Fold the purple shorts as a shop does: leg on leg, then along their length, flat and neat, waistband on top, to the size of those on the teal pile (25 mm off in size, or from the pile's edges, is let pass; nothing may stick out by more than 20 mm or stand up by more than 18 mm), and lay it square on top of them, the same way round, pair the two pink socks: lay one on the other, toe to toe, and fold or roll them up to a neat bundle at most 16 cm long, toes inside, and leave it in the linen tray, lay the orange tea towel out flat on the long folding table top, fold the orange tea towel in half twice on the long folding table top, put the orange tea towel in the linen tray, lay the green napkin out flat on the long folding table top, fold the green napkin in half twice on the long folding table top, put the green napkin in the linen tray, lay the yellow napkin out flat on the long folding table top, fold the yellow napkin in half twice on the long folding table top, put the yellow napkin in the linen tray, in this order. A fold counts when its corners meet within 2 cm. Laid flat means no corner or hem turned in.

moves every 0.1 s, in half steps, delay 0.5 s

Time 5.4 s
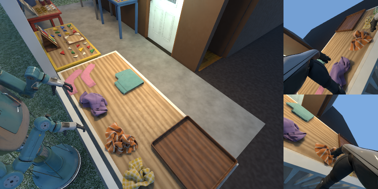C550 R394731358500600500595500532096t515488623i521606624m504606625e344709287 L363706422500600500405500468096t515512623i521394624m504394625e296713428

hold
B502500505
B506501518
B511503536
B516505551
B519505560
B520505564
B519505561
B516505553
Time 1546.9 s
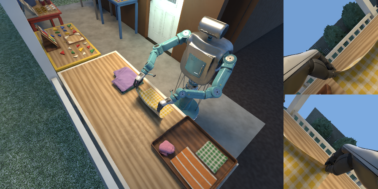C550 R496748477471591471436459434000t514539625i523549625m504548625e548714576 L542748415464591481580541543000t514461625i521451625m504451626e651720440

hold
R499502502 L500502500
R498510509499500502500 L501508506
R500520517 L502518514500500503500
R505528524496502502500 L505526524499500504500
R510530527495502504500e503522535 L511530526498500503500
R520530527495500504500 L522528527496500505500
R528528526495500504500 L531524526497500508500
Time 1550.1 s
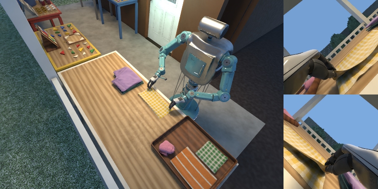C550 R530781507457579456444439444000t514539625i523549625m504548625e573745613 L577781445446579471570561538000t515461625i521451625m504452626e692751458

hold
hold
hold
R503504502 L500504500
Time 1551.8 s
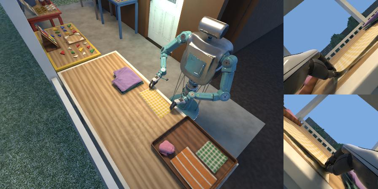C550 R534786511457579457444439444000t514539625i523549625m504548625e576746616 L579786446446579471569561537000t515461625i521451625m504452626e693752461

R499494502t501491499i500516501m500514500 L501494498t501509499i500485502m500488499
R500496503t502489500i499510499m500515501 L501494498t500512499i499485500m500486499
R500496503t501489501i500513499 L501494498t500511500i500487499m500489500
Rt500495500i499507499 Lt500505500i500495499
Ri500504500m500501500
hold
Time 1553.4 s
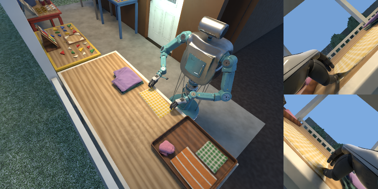C550 R534784514457579456444439444023t515528624i521566625m504565626e576744620 L582784446446579471569561538022t515472624i521434625m504435625e697751460

R506496509 L510498503
hold
hold
hold
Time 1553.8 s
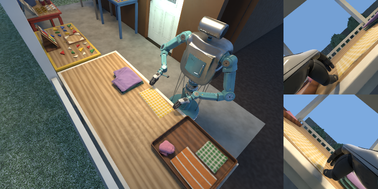C550 R537783521457579457444439444023t515528624i521566625m504565626e577741626 L589783447446579471569561537022t515472624i521434625m504435625e704749459

R502486497502502497500 L499484502504506495500
R505470494507506490500 L498468506506512489500
R508458489514510485500 L496456509508518483500
R515454484518512483500 L495456516510524477500
R519464482517512480500 L493466520509528474500
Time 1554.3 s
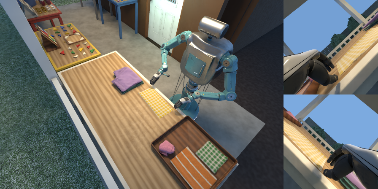C550 R538783522457579457444439444023t515528624i521566625m504565626e577741627 L590783447446579471569561537022t515472624i521434625m504435625e705749459

R521480478517510480500e478506453 L493480520508530473500
R521490476516510482500 L489490522505530476500
R520494473513510482500 L486494525504532478500
R524496471513510482500 L484498528504532478500
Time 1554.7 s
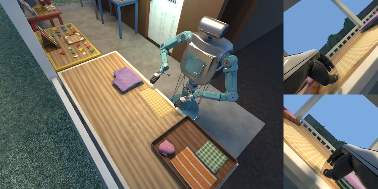C550 R539776521461585464437447443023t515528624i521565625m504565626e573739624 L590776449451584479578554533022t515472624i521435625m504435625e703741447

R527498468513512482500 L482498531502532477500
R529498464513512482500 L479498537501532478500
R529498464512510484500 L479498537503530480500
R524498471510508487500 L482498531502524484500
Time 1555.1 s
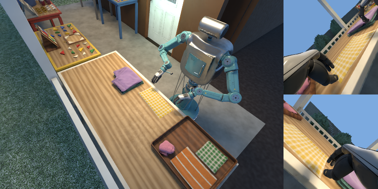C550 R544773516471593477427463443023t515528624i521565625m504565626e570742614 L588773454464593492591537517022t515472624i521435625m504435625e696730437

R518500479506506489500 L486496522501518488500e462478491
R508498489 L492498511
hold
R501500498 L502502501501500498500
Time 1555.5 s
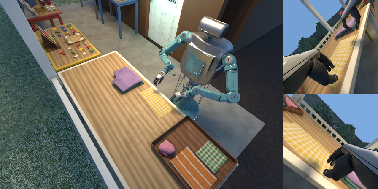C550 R550772510482598488418478447023t515528624i521565625m504565626e571746599 L585773461478597500597522495022t515472624i521435625m504435625e685724432

hold
hold
B505500500
B516499500
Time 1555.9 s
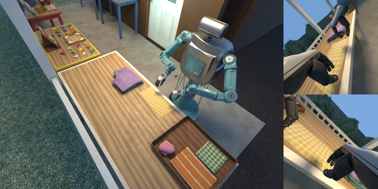C550 R554772506487599492415485449023t515528624i521565625m504565626e572747594 L583772465485599502598515485022t515472624i521435625m504435625e680721431

B532498500
B545498500
B551498500
L498500499 B548498500
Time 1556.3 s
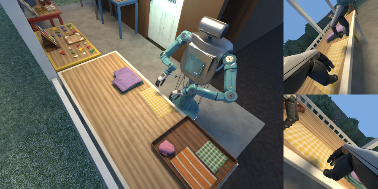C550 R554772506487599492415485449023t515528624i521565625m504565626e571747593 L583772465485599503598515485022t515472624i521435625m504435625e679721430

B539498500
B525498500
hold
hold
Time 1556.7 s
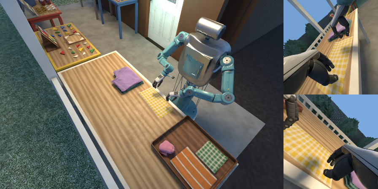C550 R541772498487599492415484449023t515528624i521565625m504565626e557747584 L570772457485599503598515485022t515472624i521435625m504435625e665721421

hold
R500500500
hold
hold
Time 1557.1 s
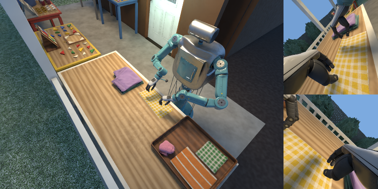C550 R528772489487599492415485449023t515528624i521565625m504565626e547747577 L557773448486599503598515485022t515472624i521435625m504435625e655721414

hold
R502500497501504498500 L500500500498508499500
R503502492501510496500 L497502500498518496500
R505504486502516494500 L496504499498528493500
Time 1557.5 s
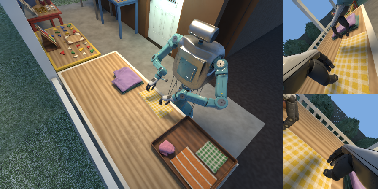C550 R529772490487599492415485449023t515528624i521565625m504565626e547747578 L559772449485599503598515485022t515472624i521435625m504435625e655721414

R504508485503520492500 L494510501496536492500
R502514487504522491500 L494514501496540492500
R503518490504524491500 L496516502496540492500
R502522491504522491500 L496520502496540492500
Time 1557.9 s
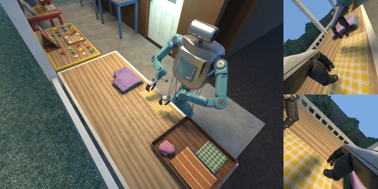C550 R530772490488599492414485450023t515528624i521565625m504565626e548747576 L559772449486599502597514481022t515472624i521435625m504435625e654720414

R502526494503522492500 L496524502496538492500
R501532496504518495500 L497532500496532492500
R501536498504514495500 L500536500498524493500
R500536500 L500536500
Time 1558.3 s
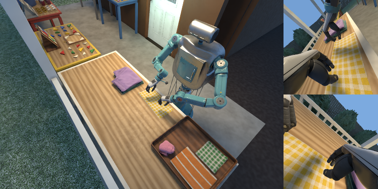C550 R530775487493600496407492463023t515528624i521565625m504565626e552749568 L558775449492600503590508456022t515472624i521435625m504435625e648715413

R500532500 L500530500500504500500
R500520500 L500518500
hold
hold
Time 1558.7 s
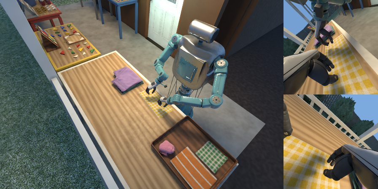C550 R531781486498600500403498477023t515528624i521565625m504565626e555750563 L557780449498600501576502435022t515472624i521435625m504435625e642716415

hold
hold
hold
L503500500
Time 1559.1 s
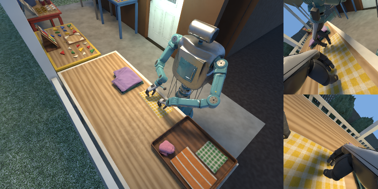C550 R531786486499600500402499479023t515528624i521565625m504565626e556751564 L557786449499600501574501433022t515472624i521435625m504435625e641718416

R502498501
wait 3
R500502500
hold
R500502500 L500502500
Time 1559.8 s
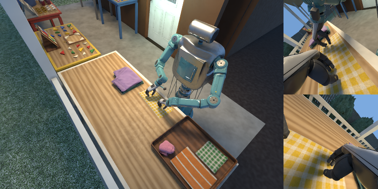C550 R531786486499600500402499479023t515528624i521565625m504565626e556751564 L558786449499600501574501433022t515472624i521435625m504435625e641718416

R500504500
L500504500
R500502500
R500502500 L500502500
hold
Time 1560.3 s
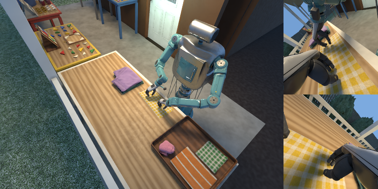C550 R531786486499600500402499479023t515528624i521565625m504565626e556751564 L558786449499600501574501433022t515472624i521435625m504435625e641718416

hold
hold
hold
R500502500 L500502500
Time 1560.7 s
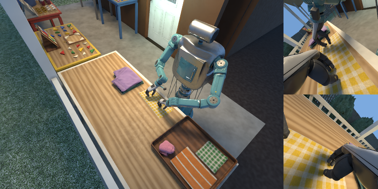C550 R531787486499600500402499479023t515528624i521565625m504565626e557751564 L558786449499600501574501433022t515472624i521435625m504435625e641719417

L500504500
R500504500
L500502500
R500502500 L500502500
R500502500 L500502500
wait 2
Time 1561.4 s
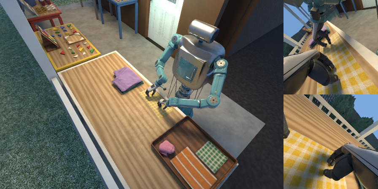C550 R531787486499600500402499479023t515528624i521565625m504565626e557751564 L558787449499600501574501433022t515472624i521435625m504435625e641719417

hold
hold
R500502500 L500502500
L500504500
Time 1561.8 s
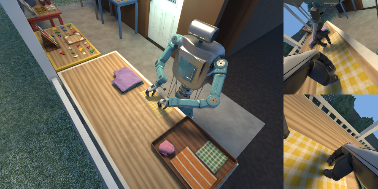C550 R531787486499600500402499479023t515528624i521565625m504565626e557751564 L558787449499600501574501433022t515472624i521435625m504435625e641719417

R500504500
L500502500
R500504500 L500502500
hold
L500502500
hold
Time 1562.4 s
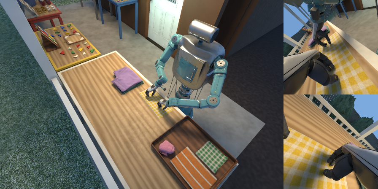C550 R531788486499600500402499479023t515528624i521565625m504565626e557751564 L558788449499600501574501433022t515472624i521435625m504435625e641719417

Rt500500501
Rm500501500
hold
Rt501500500
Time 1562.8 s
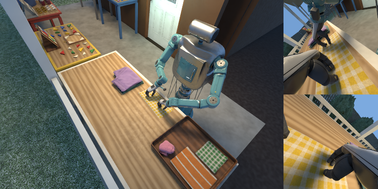C550 R531788486499600500402499479023t515528624i521565625m504565625e557751564 L558788449499600501574501433022t515472624i521435625m504435625e641720417

L499502502
R500502500
L500504500
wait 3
R498502496500498500500 L500504500500498500500
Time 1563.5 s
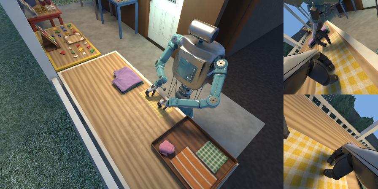C550 R531788486499600500402499479023t515528624i521565625m504566626e557751564 L558788449499600501574501433022t515472624i521435625m504435625e641720417

R493502492500494500500 L500502497500496500500
R490502487500490500500 L500502497500492500500
R486502482500488500500 L500502497500486500500
R483502480500486500500 L501504496500484500500
R483502480500484500500 L501504496500484500500
R481500478499482502500 L503502500500482500500
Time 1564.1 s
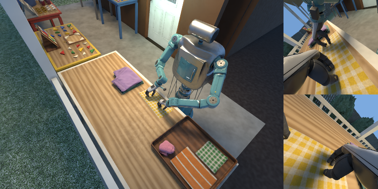C550 R531788485499600500403499477023t515528624i521565625m504566626e557751564 L558788449499600501575501434022t515472624i521435625m504435625e641720417

R481500478499480502500 L504502501501480498500
R481502478500480500500t501501500 L506504502501480498500t500501501
R483502480500480500500 L505504504500480500500
R483502480497480500500 L506504505500480500500
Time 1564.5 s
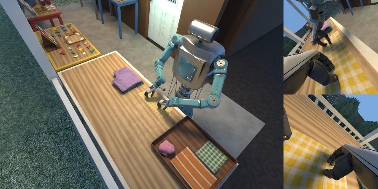C550 R528788482499600500406499467023t515528624i521565625m504566625e554750563 L558788448499600501581501442021t515471624i521435625m504435625e643720416

R483502480497478500500 L507504508500478500500
R484502478500478500500 L507504508500478500500
R487502478500476500500 L507502508500476500500t502502500
R488502476500476500500 L507502508500476500500
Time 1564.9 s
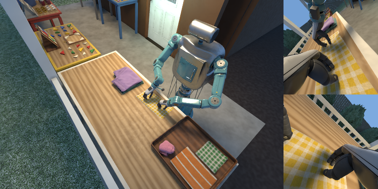C550 R524788477499600500411499454023t515528625i521565625m504566625e551747562 L558788449499600501589501454021t514471624i521435625m504435625e645720416

R488500476500476500500 L507504510500476500500t502502500
R489502474500474500500 L508502513500474500500t502502500
R492502474497472500500 L506502515500472500500
R494500475497472500500 L505502516500472500500
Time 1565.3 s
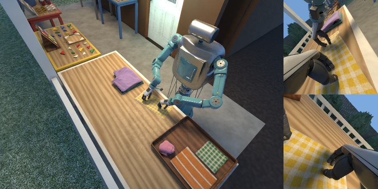C550 R521788473499600499420499440023t515528625i521565625m504566625e548745561 L560788450499600501595501469021t514471625i521435625m504435625e648722417

R494502475500472500500 L507504518500472500500
R495502476500476500500 L507502518500474500500
R499502482500480500500t500501499 L505502514500480500500
R498502489499488502500 L501502508500488500500
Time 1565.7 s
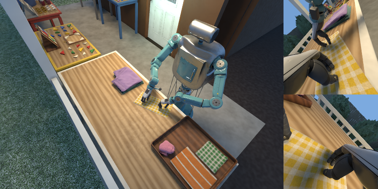C550 R519788467499600499432499426023t515528625i521565625m504566625e545742559 L561788452499600500599501487023t515472624i521435625m504435625e650727419

R499500494
R500500497498500499500t500501500 L500502503
R500500500t499500500m500499500 Lt501500501
Rt500504499i500497499m500498499
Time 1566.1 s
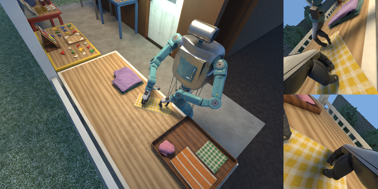C550 R518788463499600499446499416023t516528624i521565625m504566625e542739556 L562788455499600500600501506023t516472624i521435625m504435625e651732422

Rt501508498i500494498m500496498
Rt501508498i500494499 L500504500
Rt499496501i500503501m500502501 Lt500501500
Rt499493502
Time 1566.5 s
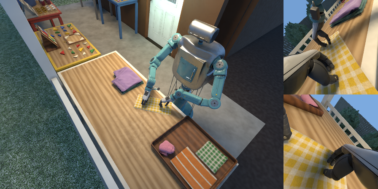C550 R518788462499600499448499414022t515529624i521565625m504566625e542739556 L562788456499600500600501508023t515472624i521435625m504435625e651733423

R498502499500498500500
R499502494500492500500 L501502506498492499500
R501502488502484501500 L503502512498484499500t501500500
R502504481502476501500 L504502521500478500500
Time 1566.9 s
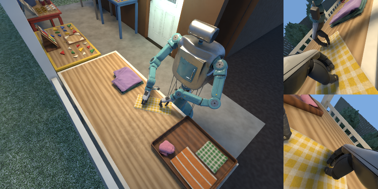C550 R518788462499600499448498415012t516535622i521561624m504563624e542739556 L562788456499600500600501508022t515472625i521435625m504435625e651733423

R504504475500470500500 L506502522500472500500
R506502475500466500500 L505504526500468500500
R509502474500466500500 L504502525499466502500
R509502474500468500500 L502502527500466500500t501501500
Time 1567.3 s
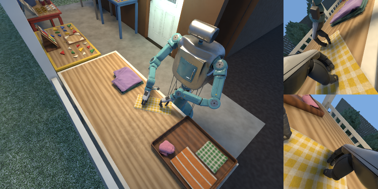C550 R518788461499600499453499412023t515528624i521565625m504565625e542738555 L563788457499600500599501513022t515472625i521435625m504435625e651734424

R512502474498468499500 L502504527500468500500
R515502476498468499500 L501502526498468499500
R516502479500468500500t501501500 L501502526498468499500
R517502478500468500500 L496502525500468500500t501502500
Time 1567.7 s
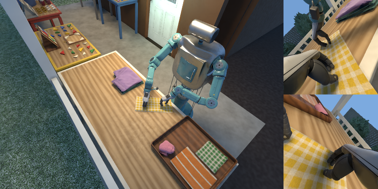C550 R519788456499600500474499403023t515527624i521565625m504565625e540734550 L564788462499600500594501535022t515471624i521435625m504435625e649740431

R518502479500468500500t501502500 L496502525500470500500
R520502480500470500500 L496504522500470500500
R518502483500472500500 L496502522500472500500
R515502486498476499500 L495502516498476499500
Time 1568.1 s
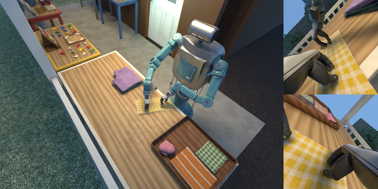C550 R522788451500600499497499400023t515527624i521565625m504565625e541730544 L564788467499600499583501556022t515471624i521435625m504435625e645746439

R512502491500484500500 L496502512498484499500t500495499i500503499m500501499
R506502495500492500500 L498502506500492500500t500490498i500506499m500503499
Lt501488497i500507498m500503499
Lm500503500
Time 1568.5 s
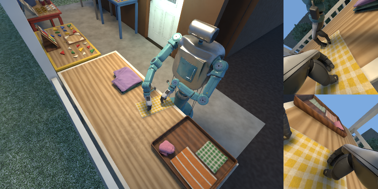C550 R526788447500600499519499402022t515529624i521565625m504565625e543726536 L563788472499600500569501572023t515472624i521435625m504435625e640750448

Rt501500500 Lt500497499
Lt500503501i500499501
Lt499511503i500493502m500496501
R500498500 L500496500m500495501
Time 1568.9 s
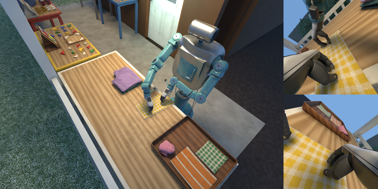C550 R528788446500600499527499404022t515529624i521565625m504565625e545725533 L563788474499600499563501578011t516464622i521440624m504437624e639751452

R500482500 L500482500i500494501
R500468500500502500500 L500468500
R499462502497508500500 L500462500498506503500i500499500m500500501
R501464506493518500500t499500500 L501464498495510504500m500501500
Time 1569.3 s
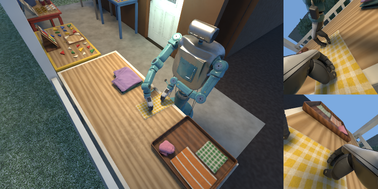C550 R528788446500600499527499404022t515529624i521565625m504565625e545725533 L563789474499600499563501577011t516465623i521440624m504438624e639751452

R504470515490526500500 L503470492494514505500
R505474526490530500500 L502476487494516508500
R508478536490532500500 L504480481494518508500
R511480546490532500500 L506484475492520507500e523484457
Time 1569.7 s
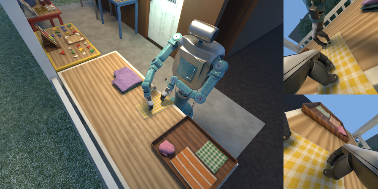C550 R527783446500600499524499403022t516528624i521565625m504565625e542725536 L563783474498600499565502576022t515471624i521434625m504434625e638750451

R513484555488532499500 L508486466492520507500
R515488564488532499500 L507488460494518508500
R517492573490532500500 L507490455494518508500
R519496574491530498500 L508494453494518508500
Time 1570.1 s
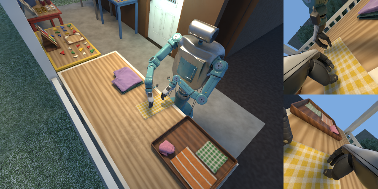C550 R528777451498600492504492400022t515528624i521565625m504566625e538731549 L563777471493600495572509568022t515471624i521434625m504435625e640748445

R517496563493524500500 L507496458495514506500
R513498545496516499500 L506500469496508505500
R508500523497508500500 L502500484499504502500
hold
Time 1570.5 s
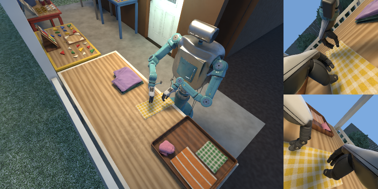C550 R531774464495599484481484403022t515528624i521565625m504566625e539739566 L565775463487599491581516557022t515471624i521434625m504435625e647744436

R500500500
hold
hold
B495501500
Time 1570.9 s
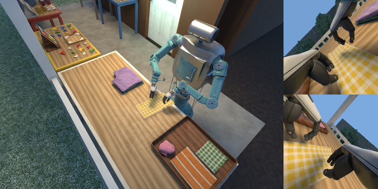C550 R534774474493598481469480407022t515528624i521565625m504566625e543743577 L566774457483598490584520551022t515471624i521434625m504435625e653741430

B482503500
B467506500
R508496503500500500500 B455509500
L504498501 B449510500
B450509500
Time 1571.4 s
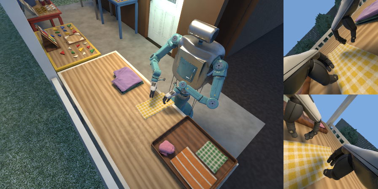C550 R534774474493598481469480407022t515528624i521565625m504566625e544743578 L565774457483598490584520550022t515471624i521434625m504435625e654741431

B458508500
B472506500
B488502500
hold
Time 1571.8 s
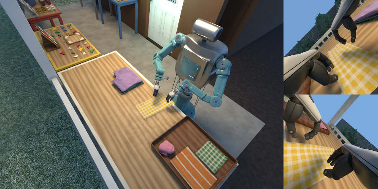C550 R548774480494598481469480407022t515528624i521565625m504566625e560743585 L580774463483598490584520550022t515471624i521434625m504435625e670741438

R494502498
hold
hold
hold
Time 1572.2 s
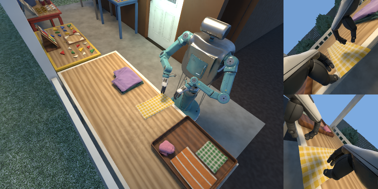C550 R564773488493598481469480407022t515528624i521565625m504566625e572744591 L595774471483598489584520550022t515471624i521434625m504435625e682741444

hold
hold
Re483486502
Re472476504
